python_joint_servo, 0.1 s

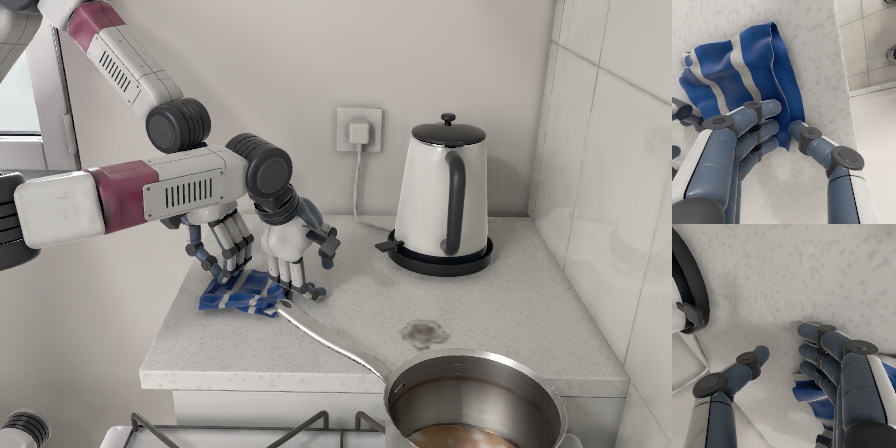R joints 116 2 78 45 109 60 -10, 795 56 940, 31 38 -87, -56 -67 -49, 30, tips 0 -24 145, 23 23 146, 0 23 146, -23 24 146. L joints 159 -3 20 96 -16 -33 5, 645 79 932, 23 -11 -97, -88 39 -26, 10, tips 0 14 145, 23 -12 146, 0 -13 146, -23 -13 146. Torso joints 121. Camera 843 -807 1416, -2 91 -41, 100 2 0
right.servo_j([2.028, 0.029, 1.365, 0.780, 1.910, 1.039, -0.173])
right.gripper.move(0.030)
right.move_thumb(0.000, -0.024, 0.145)
right.move_index(0.023, 0.023, 0.146)
right.move_middle(0.000, 0.023, 0.146)
right.move_ring(-0.023, 0.024, 0.146)
left.servo_j([2.774, -0.048, 0.357, 1.674, -0.277, -0.572, 0.088])
left.gripper.move(0.010)
left.move_thumb(0.000, 0.014, 0.145)
left.move_index(0.023, -0.012, 0.146)
left.move_middle(0.000, -0.013, 0.146)
left.move_ring(-0.023, -0.013, 0.146)
torso.move(0.121)

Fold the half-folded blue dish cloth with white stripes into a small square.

right.servo_j([2.029, 0.027, 1.366, 0.776, 1.910, 1.040, -0.176])
right.move_thumb(0.000, -0.025, 0.144)
right.move_index(0.023, 0.023, 0.147)
right.move_ring(-0.023, 0.023, 0.146)
left.servo_j([2.758, -0.048, 0.355, 1.649, -0.279, -0.580, 0.082])
left.gripper.move(0.013)
left.move_thumb(0.000, 0.017, 0.146)
left.move_index(0.023, -0.013, 0.146)
left.move_ring(-0.023, -0.013, 0.147)
